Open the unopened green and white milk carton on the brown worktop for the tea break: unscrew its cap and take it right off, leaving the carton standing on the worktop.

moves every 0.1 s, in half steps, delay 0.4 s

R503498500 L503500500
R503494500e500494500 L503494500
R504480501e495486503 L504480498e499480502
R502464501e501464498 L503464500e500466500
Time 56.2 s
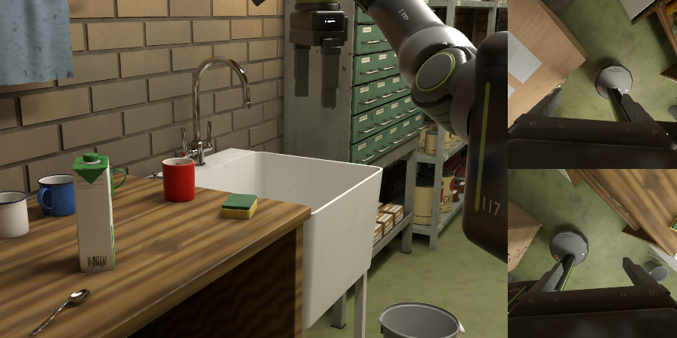C515 R524537477500600500476500597110e560493540 L554537314500600500475500597110e623459304

R503454500e509446495 L503454500e499458502
R506454499e508448496 L504454498e499456502
R504462501e493466502 L504464498e496458499
R502476501e488484506 L503478500e496470499
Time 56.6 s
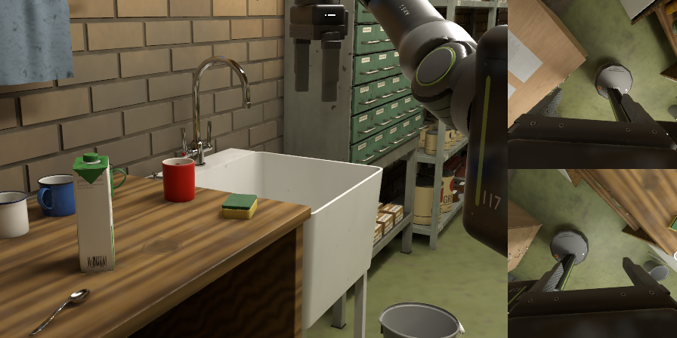C515 R524534478500600500476500597110e561491540 L554534314500600500475500597110e623457304

hold
hold
L503498500
R506498499
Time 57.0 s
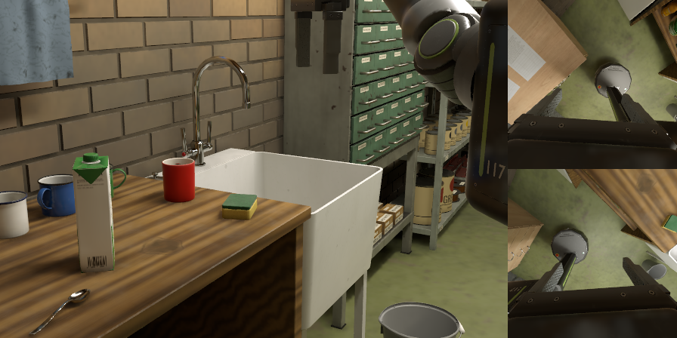C515 R525525478500600500476500597110e561481540 L554525314500600500475500597110e623448304

hold
R498500503500516500460
R480504509499552502500
R462508516499582502500e453554514
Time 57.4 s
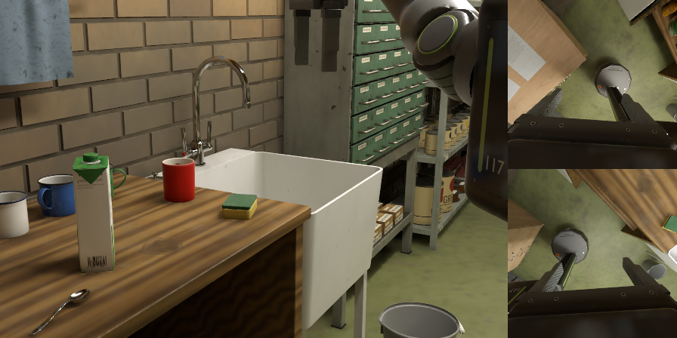C515 R524525478500600500476500597110e560481540 L554525314500600500475500597110e623447304

R445510521496598502500e465540508
R437514524496606502500e485518503
R434516529496608502500e472542503
R432516531493608502500e447574509
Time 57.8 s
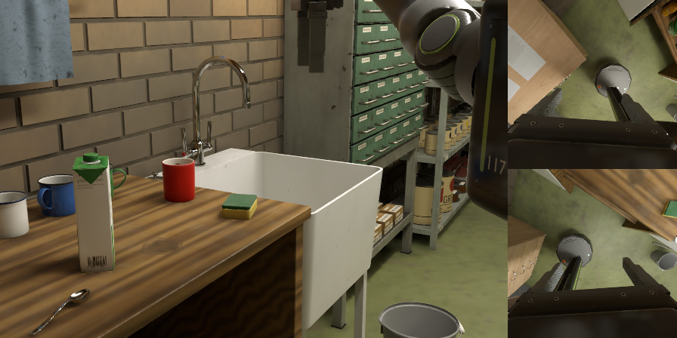C515 R521525479500600499502501600110e558484541 L554525314500600500475500597110e623447304

R429518528492608501500e443590501
R426518528492608501500
R426518528490608503500
R428518527489608501500
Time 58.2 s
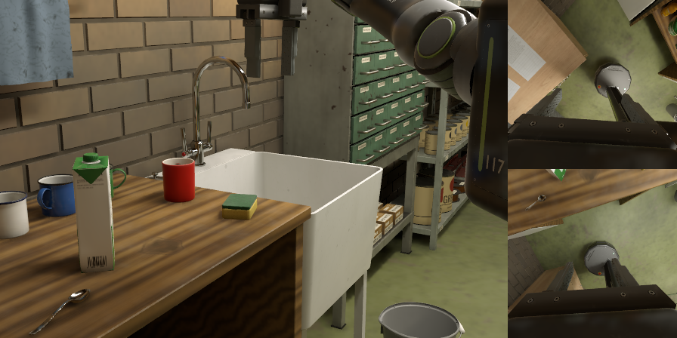C515 R506529485498600496574504567070e550493543 L554525314500600500475500597110e623447304

R428518527487606500500
R426518526486606502500
R426520526484608500500
R426520526483608499500
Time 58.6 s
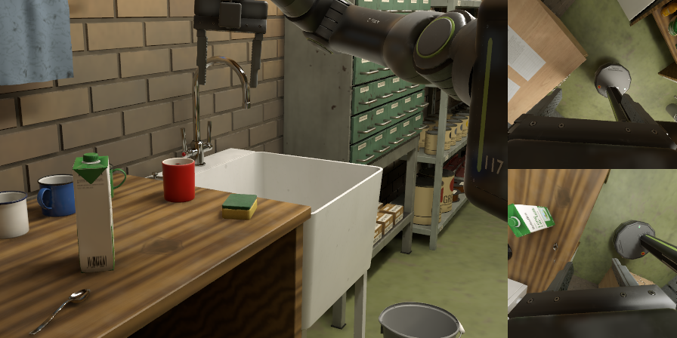C515 R489533491493599492599506489070e539510542 L553525314500600500475500597110e623447304

R426520526483608499500
R427522524481608498500
R427524524480608497500
R427524524479608494500
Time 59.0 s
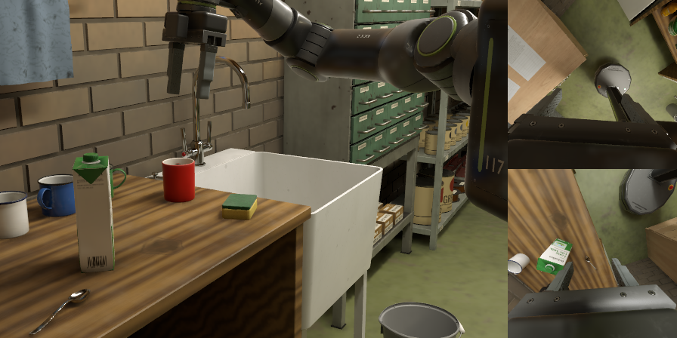C515 R472538497487598488559498419070e531522539 L554525314500600500475500597110e623447304

R427524524479608494500
R429524525479608491500
R430524524480608489500
R434524522483608486500
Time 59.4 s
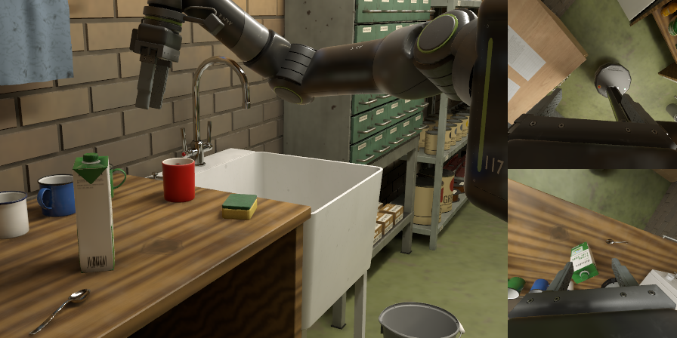C515 R455544503480597487479483404070e523532533 L554525314500600500475500597110e623447304

R441524522486608482500
R452524518491608480500
R464522513496608479500
R477518510499608479500
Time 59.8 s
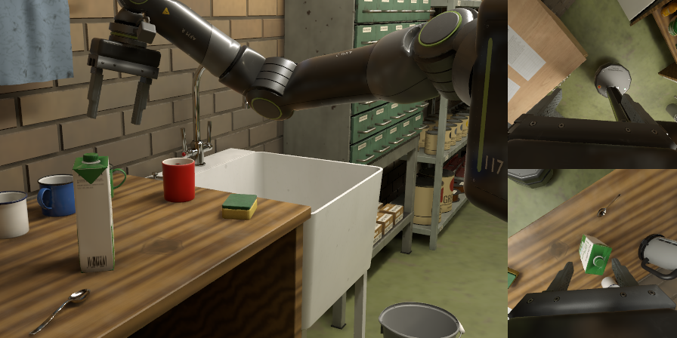C515 R439551509480597489414477455070e513537523 L554525314500600500475500597110e623447304

R489512507499608482500
R498508503501602486500
R502504501503590490500
R503500500502564494500
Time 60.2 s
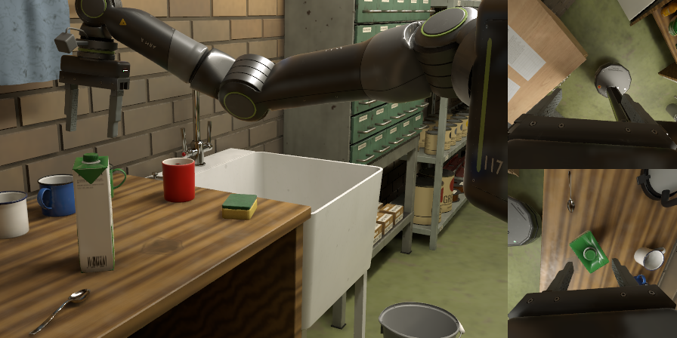C515 R430556513489599494404490526070e501535509 L554525314500600500475500597110e623447304

R503498500501530498500
hold
hold
hold
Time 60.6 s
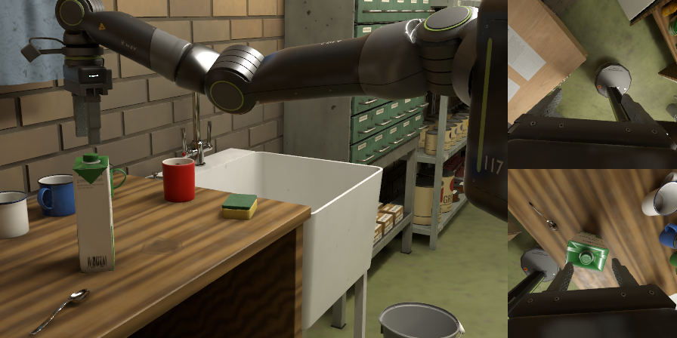C515 R428559514499600499449500586070e496531502 L554525314500600500475500597110e623447303

hold
R507496498
R508496496
R507496498
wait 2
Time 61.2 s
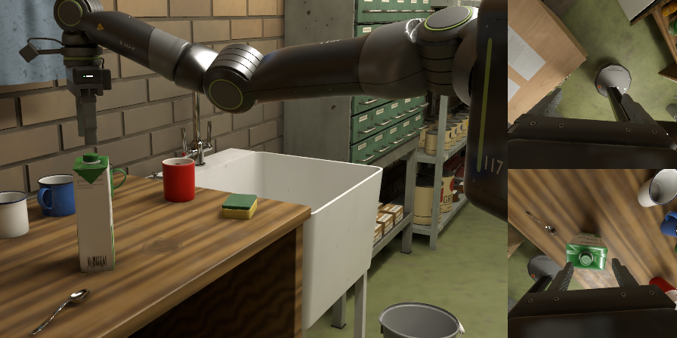C515 R428559514500600500461500592070e495530501 L554525314500600500475500597110e623447303

R504500495500498500478
R505500494500496500500
hold
R504498498
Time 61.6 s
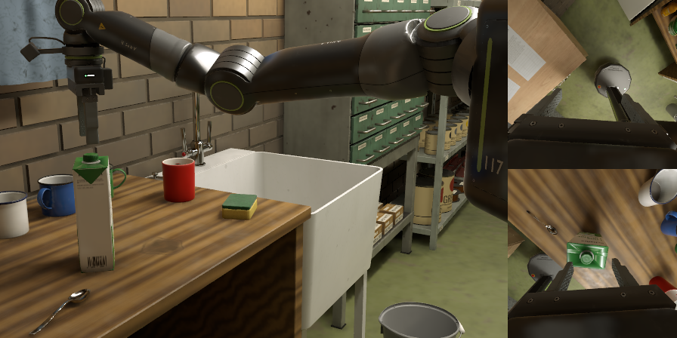C515 R428559514500600500461500592070e496531502 L554525314500600500475500597110e623447303

hold
hold
hold
hold
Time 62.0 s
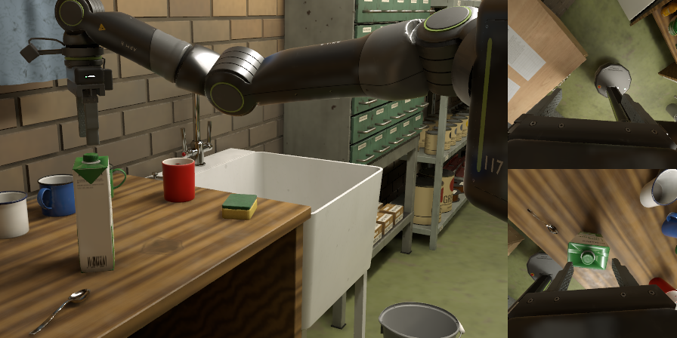C515 R428559514500600500459500591065e496532502 L554525314500600500475500597110e623447303

R506516492
R508534486
R509536489501500498500
R506526492
R505514494
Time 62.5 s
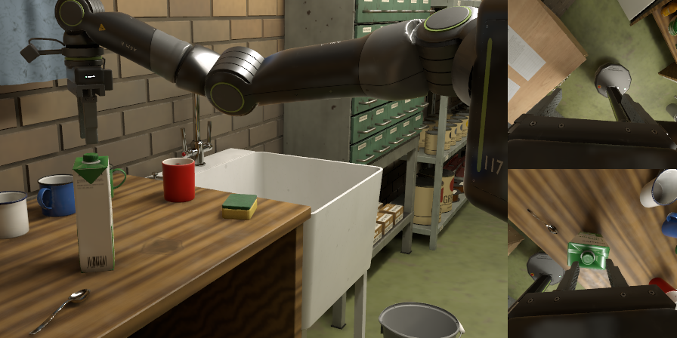C515 R428560514500600500459500591048e496532502 L554525314500600500475500597110e623447303

R505502497
hold
R506496499500500500460
R504498498500500500460
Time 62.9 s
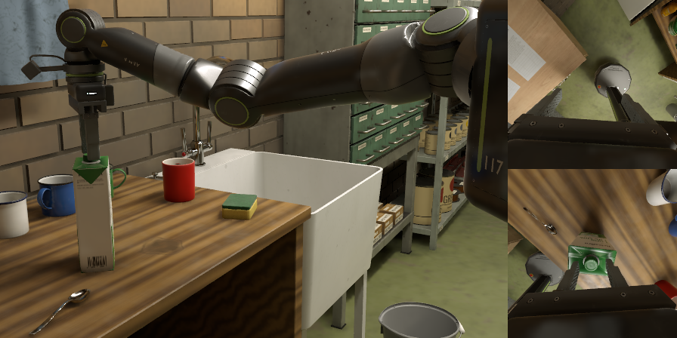C515 R429567512500600500459500591048e497537502 L554525314500600500475500597110e623447303

R503498500500500500460
hold
hold
R504498498500500503466
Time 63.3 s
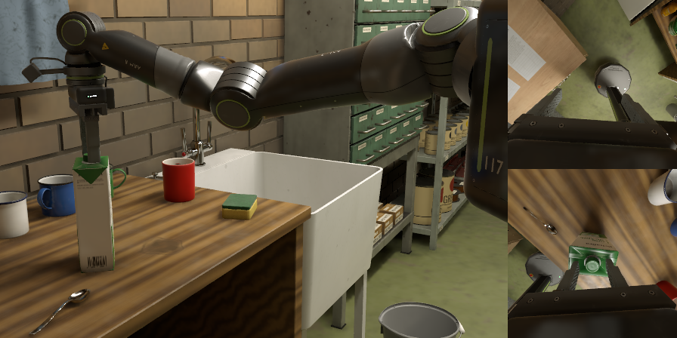C515 R430567511500600500459500591048e498538502 L554525314500600500475500597110e623447303

hold
R504498498500500500500
hold
hold
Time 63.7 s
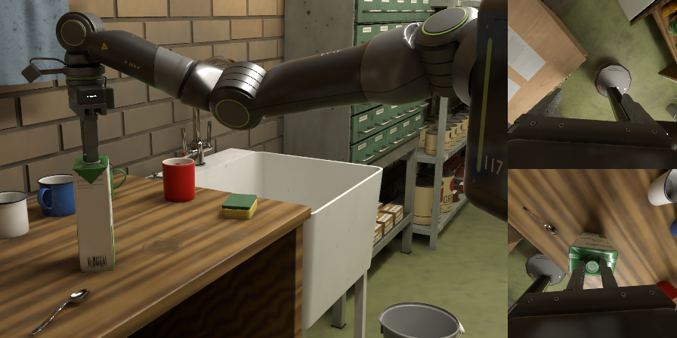C515 R429567511500600500459500591026e497538502 L554525314500600500475500597110e623447303

hold
hold
hold
R503512500
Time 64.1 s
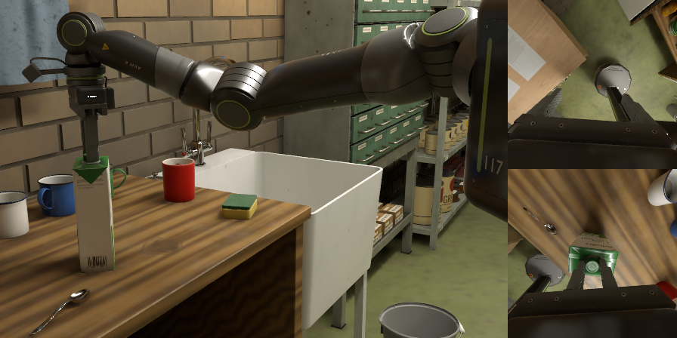C515 R429567511500600500459500591026e498538503 L554525314500600500475500597110e623447303

R503524500
R503526500500490500500
R503526500501474498500
R502528501500448497500
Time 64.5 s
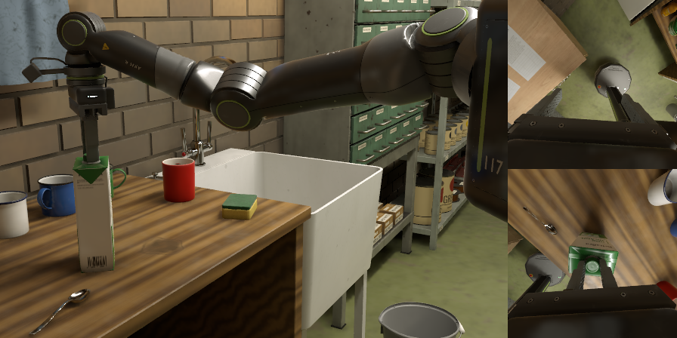C515 R429567511500600500459500591026e498538503 L554525314500600500475500597110e623447303

R502526501500426497500
R503526505501406498500
R503526505500390497500
R503524505500386497500
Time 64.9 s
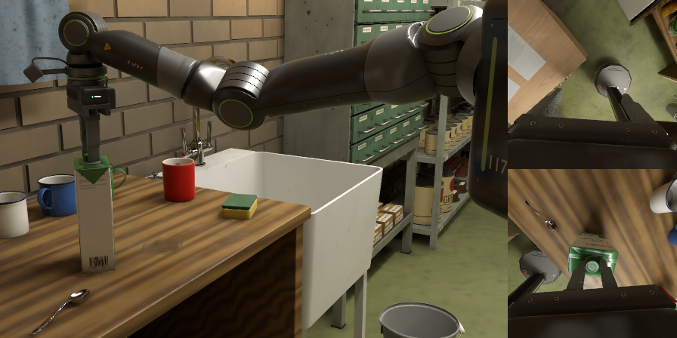C515 R430567511499600501446499584026e498538502 L554525314500600500475500597110e623447304

R503520502501386498500
R505518504501386498500
R505514504501386498500
R505512504501386498500
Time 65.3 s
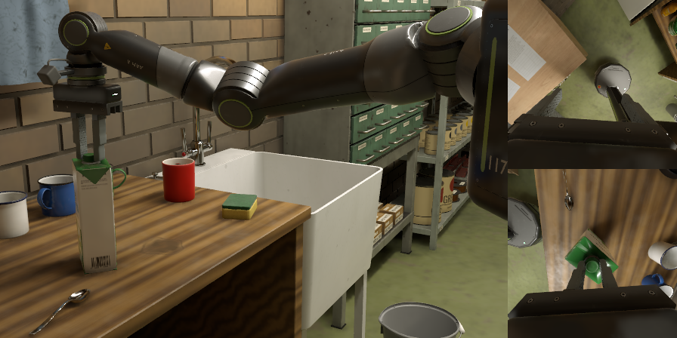C515 R429567511499600500404499526026e498538502 L554525314500600500475500597110e623447304

R505508504501386498500
R505508504501388498500
R505508504501386498500
R505508504503386500500
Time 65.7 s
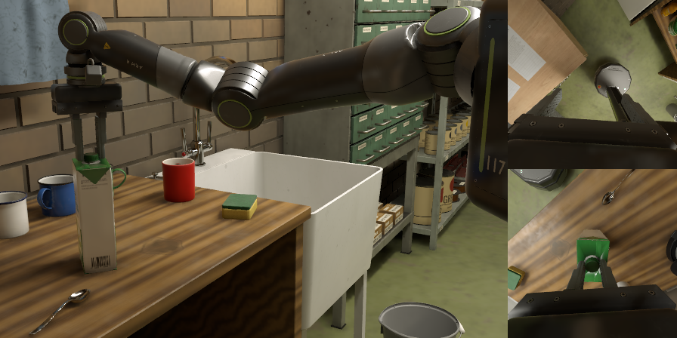C515 R429567511499600499418499443026e498538503 L554525314500600500475500597110e623447304

R505508504502388501500
R505508504501386498500
R503508505501386498500
R503508505502386501500
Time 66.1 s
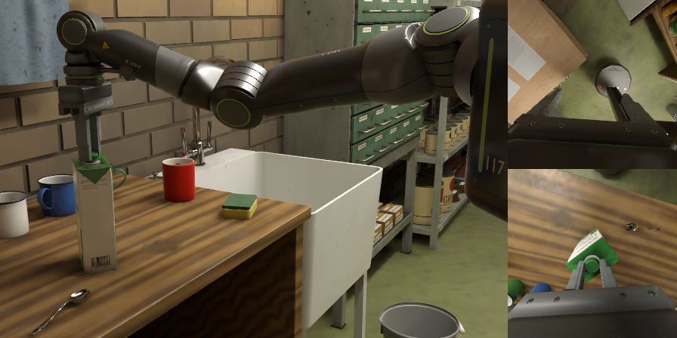C515 R429567511500600499490499401026e497538502 L554525314500600500475500597110e623447304

R503508505502386501500
R503508505501386498500
R502508504501386498500
R502508504502388501500
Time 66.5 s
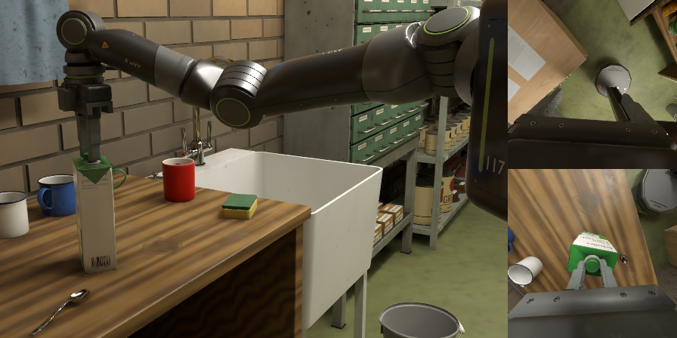C515 R429567511500600499569499428026e497537502 L554525314500600500475500597110e623447304

R503508505500388500500
R503508505500386500500
R503508505500390500500
R503506505500406500500
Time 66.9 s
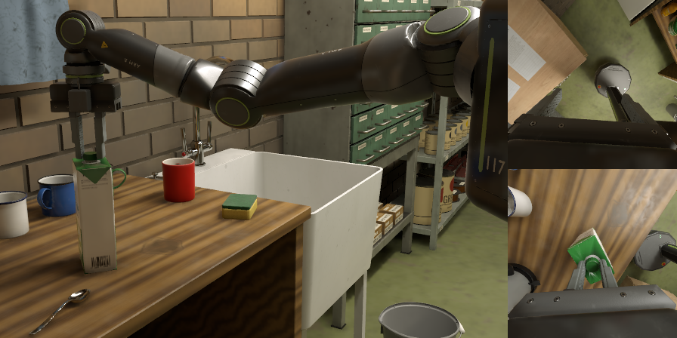C515 R429567510501600500600499506026e497537502 L554525314500600500475500597110e623447304

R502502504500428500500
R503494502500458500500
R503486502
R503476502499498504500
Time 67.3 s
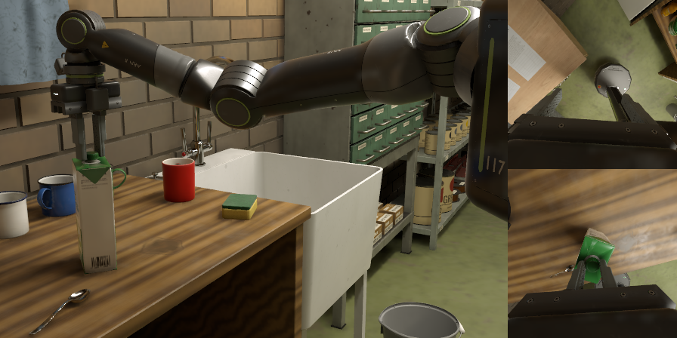C515 R430567511500600500563500578026e497537502 L554525314500600500475500597110e623447304

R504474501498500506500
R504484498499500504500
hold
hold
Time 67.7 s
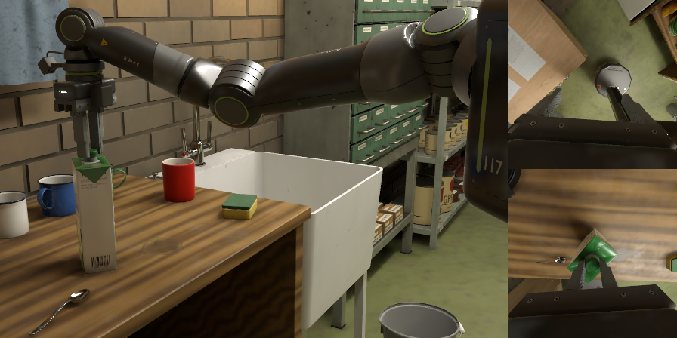C515 R429566511501600500541500591026e497537502 L554525314500600500475500597110e623447304

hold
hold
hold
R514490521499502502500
